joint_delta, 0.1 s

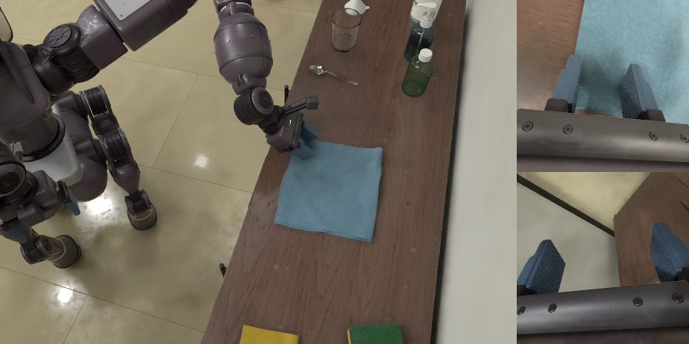R joints 135 35 -54 112 -83 112 -72, 587 74 956, 0 0 -100, 0 100 0, 94. L joints -43 87 72 117 -137 61 91, 614 640 824, 45 56 -70, 78 -63 0, 44. Torso joints 11. Camera 1108 295 1691, -48 20 -85, 47 88 -5

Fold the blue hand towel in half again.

R501499500499500501500500 L499501496500494500503497
